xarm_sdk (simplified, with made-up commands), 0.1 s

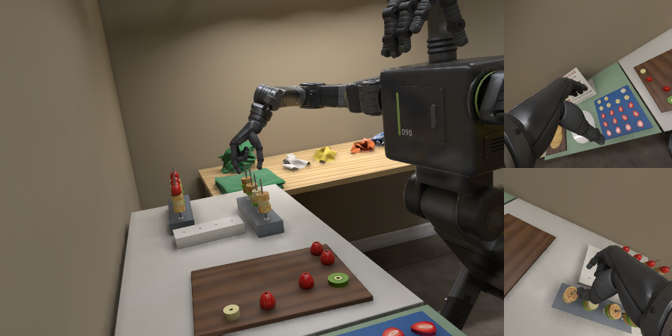R 398 -333 204, 2 27 -96, 98 -20 -3, 29, tips 15 16 124, 15 77 125, 7 44 74, -10 40 66, -21 39 60. L 361 327 484, 0 0 -100, -100 1 0, 96, tips 15 12 123, 21 -106 124, 4 -106 125, -13 -107 122, -28 -104 102. Base. Camera 785 761 480, -33 -91 -23, -92 37 -13
right.set_servo_cartesian([397.9, -333.3, 204.5, -178.0, -15.3, 78.1])
right.set_gripper_position(258)
right.move_thumb(15.2, 16.5, 124.2)
right.move_index(14.6, 77.4, 125.5)
right.move_middle(6.6, 43.8, 73.9)
right.move_ring(-9.7, 39.9, 65.9)
right.move_little(-21.4, 39.2, 59.5)
left.set_servo_cartesian([361.1, 327.0, 484.2, -179.9, 0.2, -90.4])
left.set_gripper_position(850)
left.move_thumb(15.0, 12.0, 123.1)
left.move_index(21.1, -105.7, 124.2)
left.move_middle(4.0, -106.2, 125.3)
left.move_ring(-12.5, -106.9, 121.5)
left.move_little(-28.1, -104.4, 102.2)
base.move(0.0, 0.0, 0.0)

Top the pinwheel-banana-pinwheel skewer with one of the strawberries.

right.set_servo_cartesian([398.5, -281.9, 187.8, -177.9, -16.9, 86.1])
right.set_gripper_position(260)
right.move_thumb(14.4, 16.7, 124.2)
right.move_middle(6.6, 44.0, 73.4)
right.move_ring(-9.8, 39.8, 65.9)
right.move_little(-21.2, 39.3, 59.5)
left.set_servo_cartesian([361.1, 327.2, 484.1, -180.0, 0.2, -90.4])
base.move(-0.2, -0.1, 0.0)
